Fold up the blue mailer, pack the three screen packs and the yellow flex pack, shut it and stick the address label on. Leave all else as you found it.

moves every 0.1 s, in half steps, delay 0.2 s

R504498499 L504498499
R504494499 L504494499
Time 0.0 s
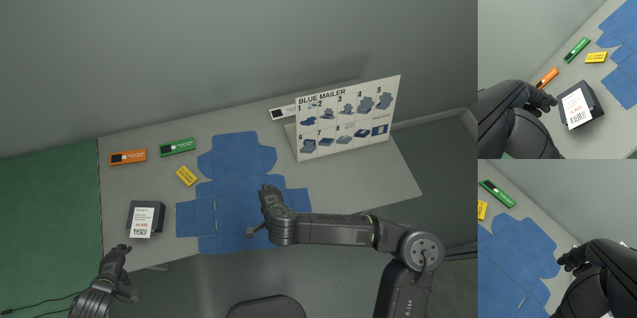C566 R513711303500600500482500598080t513490603i518589604m503589605r489590602l476588586e593669268 L412718262500600500518500402081t513510603i518411604m503410605r489410602l476412586e394703173

R504484499e498486501 L504482499e500482500
R501468497e498468501 L501466497e500466500
R501450497e498452501 L501448497e501450502
R503434497e497444499 L501434497e499440503
R504434499e499444498 L503434497e500440504
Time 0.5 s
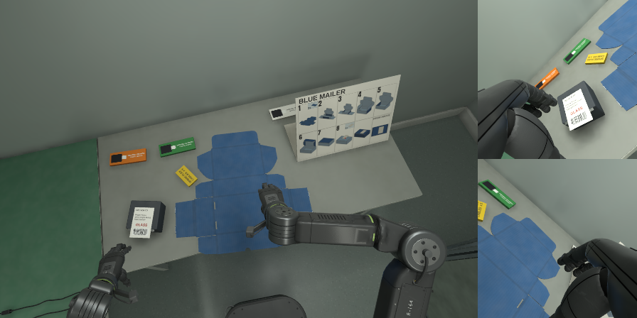C566 R513707303500600500483500598080t513490603i518589604m503589605r489590602l476588586e593665268 L412714262500600500517500402081t513510603i518411604m503410605r489410602l476412586e394699173

R504440499e498448501 L504440499e499442503
R502446499e498448501 L504446499e501446502
R501448497e499448503 L502448499e500446500
R501446497e498446501 L501444497e500444500
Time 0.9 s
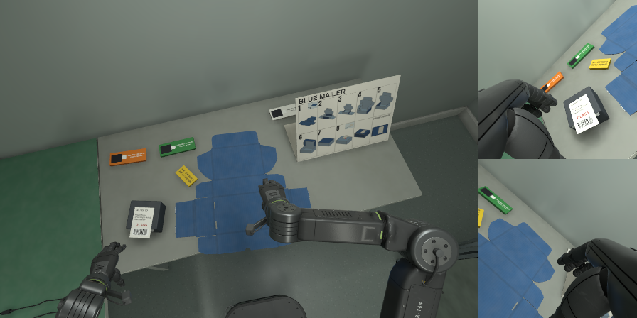C566 R513698303500600500483500598080t513490603i518589604m503589605r489590602l476588586e593656268 L413705262500600500517500402081t513510603i518411604m503410605r489410602l476412586e394689173

R503446497e500446500 L501444497e500444500
R503446497e500448500 L503446497e500444500
R504450499e501450502 L504450499e500448500
R504460499e500454504 L504460499e499454498
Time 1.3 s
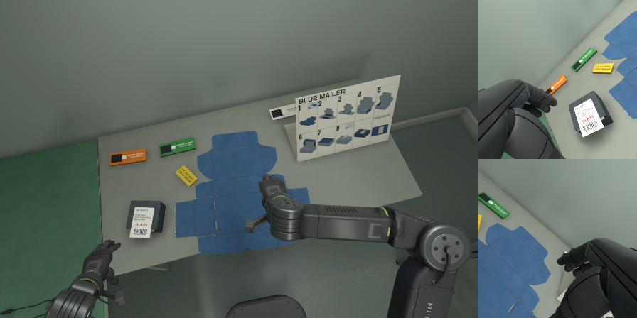C566 R513689303500600500482500598080t513490603i518589604m503589605r489590602l476588586e593647268 L412696262500600500517500402081t513510603i518411604m503410605r489410602l476412586e394681173

hold
hold
hold
hold
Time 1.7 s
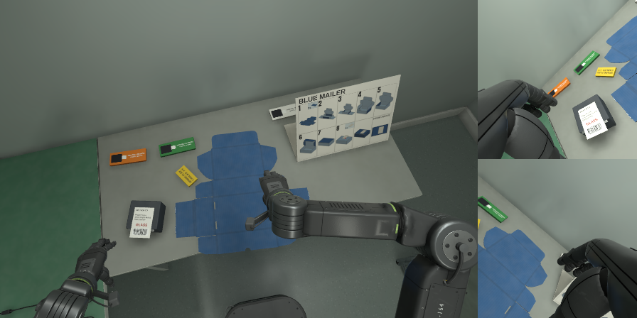C566 R513684303500600500482500598080t513490603i518589604m503589605r489590602l476588586e593641268 L412690262500600500518500402081t513510603i518411604m503410605r489410602l476412586e394675173

hold
R500500496497500503500
R495506487490498508500
R484518476479496517500
R474526461465496527500
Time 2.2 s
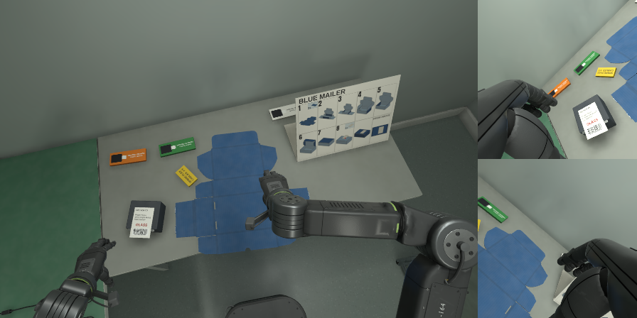C566 R513684303499600498482502598080t513490603i518589604m503589605r489590602l476588586e593641269 L412690262500600500517500402081t513510603i518411604m503410605r489410602l476412586e394675173

R461530447451496539500
R451528431436496551500e519556514
R443516422424498563500e523568514
R439496417411502574500e529580512
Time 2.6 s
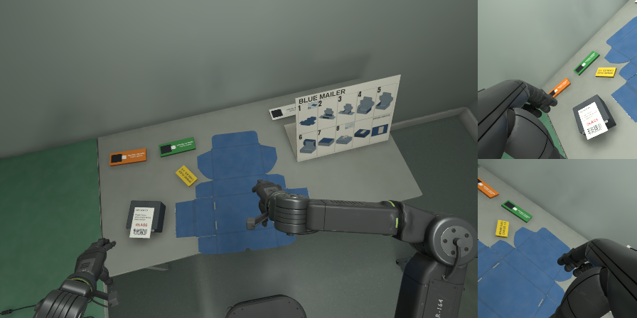C566 R506689294481595474478521595080t513490603i518589604m503590605r489590602l476588586e595648271 L412690262500600500517500402081t513510603i518411604m503410605r489410602l476412586e394675173

R441468422398510584500e534596510
R448436441387520595500e540604503
R466406475377530601500e546616497
R493386520367544605500e550622484
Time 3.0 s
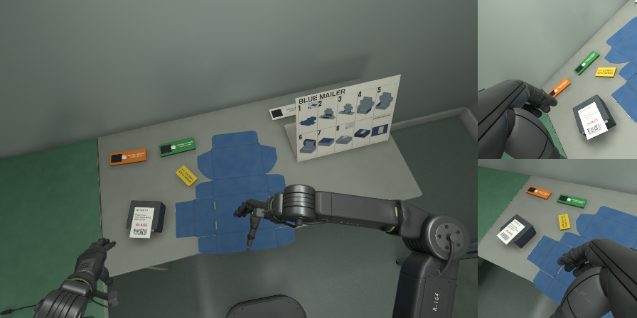C566 R494685280445553435463555575080t513490603i518589604m503590605r489590602l476588586e600661272 L412690262500600500517500402081t513510603i518411604m503410605r489410602l476412586e394675173

R529380577359556606500e554622474
R571396635350568603500e561624458
R617432690344578599500e563622447
R662490728336588591500e565612435
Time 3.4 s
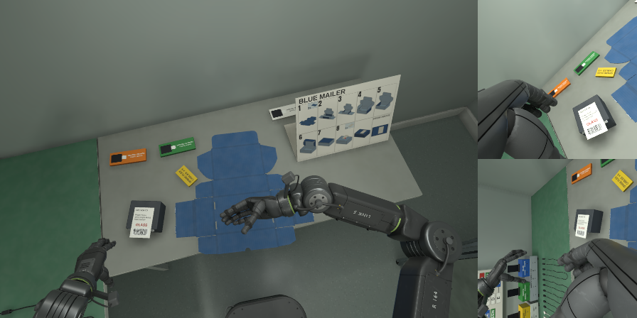C566 R494663288422463449441571538080t513490603i518589604m503590605r489590602l476588586e609680269 L412690262500600500517500402081t513510603i518411604m503410605r489410602l476412586e394675173

R704564741331592583500e566604424
R737642726325594574500
R757712686321594565500e567580404
R761764626322590556500e564564401
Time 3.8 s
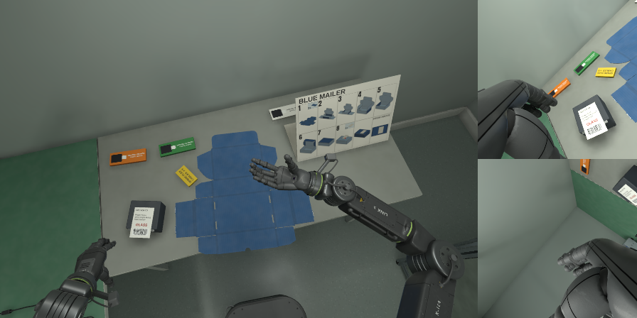C566 R524666329451425544419558511080t513490603i518589604m503590605r489590602l476588586e620697258 L412690262500600500517500402081t513510603i518411604m503410605r489410602l476412586e394675173

R751796552324582549500e561546400
R728800482328572545500e556532404
R699780421334564543500e551520411 L501498497
R667744379345554543500e543512418
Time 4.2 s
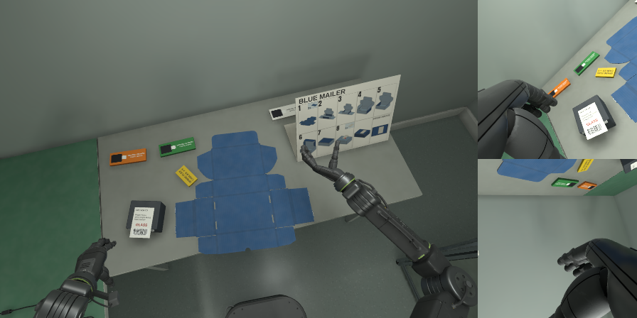C566 R567712346502496600407538504080t513490603i518589604m503590605r489590602l476588586e630705242 L413690262500600500517500402081t513510603i518411604m503410605r489410602l476412586e394675173

R635696358359546546500e534508428
R605648354376538550500e527506438
R583602363392532554500e520506447
R564564380408528556500e514506455
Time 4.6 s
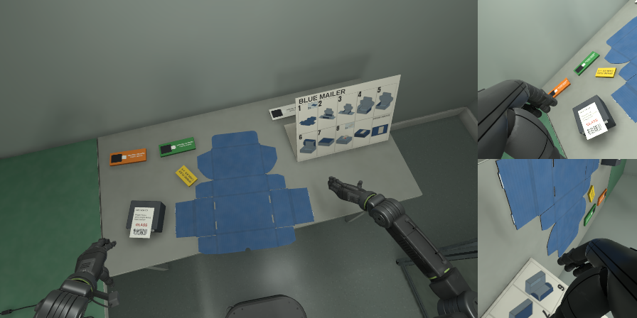C566 R592751325517572568402517507080t513490603i518589604m503590605r489590602l476588586e637706229 L413690262500600500517500402081t513510603i518411604m503410605r489410602l476412586e394675173

R552534399426524558500e510508460
R543512418441522556500e507508465
R538498433454520551500e506508467
R533490448465516546500e505506474
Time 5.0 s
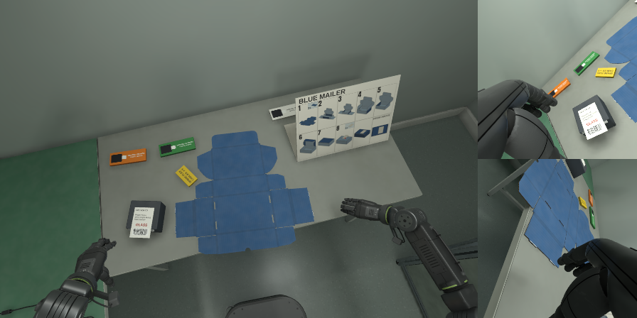C566 R601760306497596528402491520080t513490603i518589604m503590605r489590602l476588586e639707221 L413690262500600500517500402081t513510603i518411604m503410605r489410602l476412586e394675173

R527486461474512538500
R521484472482510531500
R514488481488506520500
R508494488494504511500
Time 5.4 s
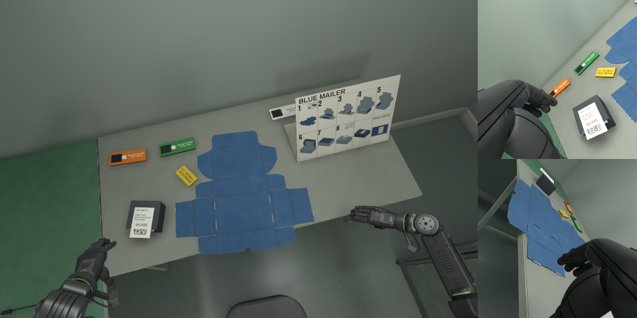C566 R605758299475596513409473530080t513490603i518589604m503590605r489590602l476588586e640708217 L413690262500600500517500402081t513510603i518411604m503410605r489410602l476412586e394675173

hold
R501498497
hold
hold
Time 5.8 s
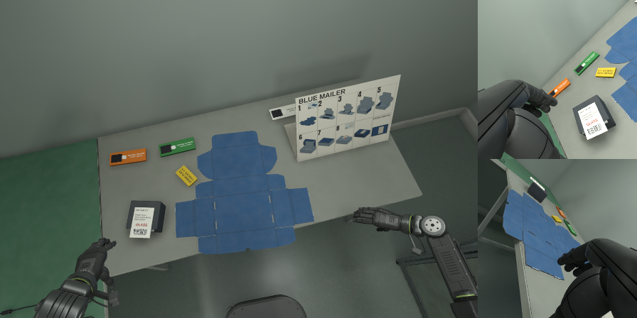C566 R606757298471595510411469533080t513490603i518589604m503590605r489590602l476588586e640708216 L413690262500600500517500402081t513510603i518411604m503410605r489410602l476412586e394675173

hold
hold
hold
R500496496
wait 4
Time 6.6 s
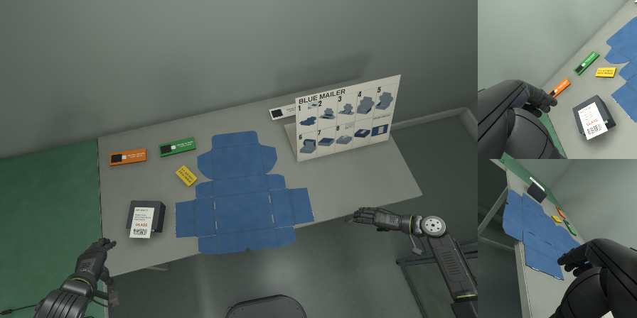C566 R606757297471595510411469533080t513490603i518589604m503590605r489590602l476588586e640708216 L413690262500600500517500402081t513510603i518411604m503410605r489410602l476412586e394675173

Rt508504502i500503499m500501500
Rt533525500i502513494m500509498r500504499l500501500
Rt549551488i503521488m500518495r498514494l498504498
Rt541571471i504524482m500529488r497520490l494508494
Rt507575460i503520482m500525487r497522486l491514488
Rt487554468i502514486m500518488r498514490l492513488
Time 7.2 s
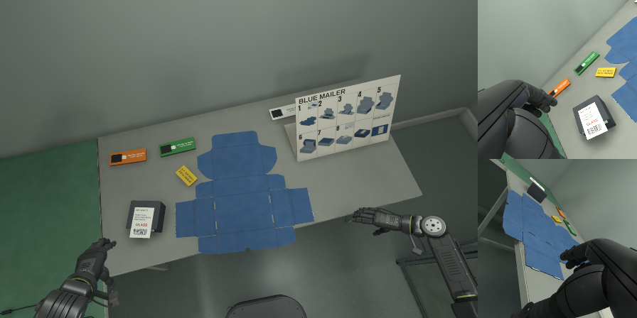C566 R606757297471595510411469533070t554520600i520604596m503602602r489598599l476589585e640708216 L413690262500600500517500402081t513510603i518411604m503410605r489410602l476412586e394675173

Ri501507492m500511491r499508493
Rr499507493
Rt494503500m500504496l499501498
Rt497501500 B504501500
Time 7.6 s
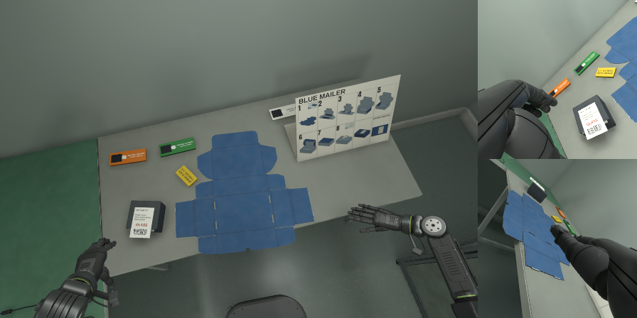C566 R606757297471595510411469533025t550586563i522620582m503628587r486618586l467603573e640708216 L413690262500600500517500402081t513510603i518411604m503410605r489410602l476412586e394675173

B513504500
Rl500500499 B524509500
R496502506l500500499 B535513500
B545515499
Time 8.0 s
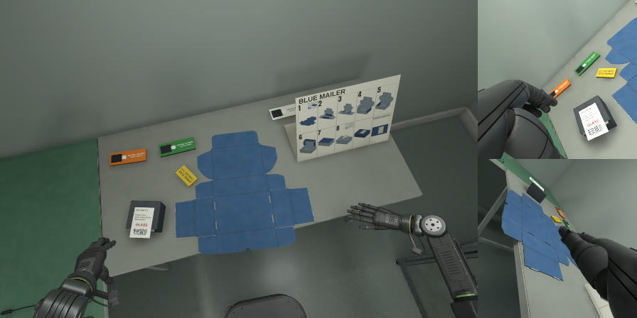C566 R605757300471595511411469532025t547587563i522620581m503629585r486621582l467601574e638708221 L412689264500600500517500402081t513510603i518411604m503410605r489410602l476412586e391675178

Rl499503497 B551517499
B555519500
B557520500
B556519499
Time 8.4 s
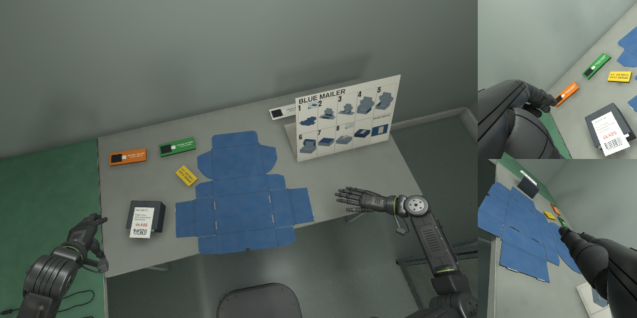C566 R594757319471595510411469533025t547587563i522620581m503629585r486621582l467601575e627708240 L401690284500600500517500402081t513510603i518411604m503410605r489410602l476412586e380675198

Rl500500499 B551517499
B545515500
B537513500
Rl501500500 B527510500
